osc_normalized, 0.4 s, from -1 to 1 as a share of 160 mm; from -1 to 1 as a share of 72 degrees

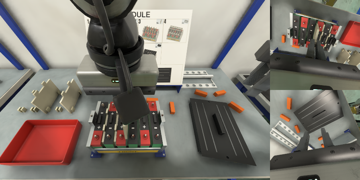R 320 -320 216, 0 0 -100, -90 44 0, 36. L 249 24 221, 0 0 -100, -1 100 0, 5. Base. Head 0 49. Camera 118 0 431, 66 0 -75, 0 -100 0

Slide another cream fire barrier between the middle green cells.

[0.000, 0.000, 0.000, 0.000, 0.000, 0.000, 0.35, -0.001, 0.000, -0.109, 0.000, 0.000, 0.000, 1.00, 0.000, 0.000, 0.000, 0.000, 0.000]
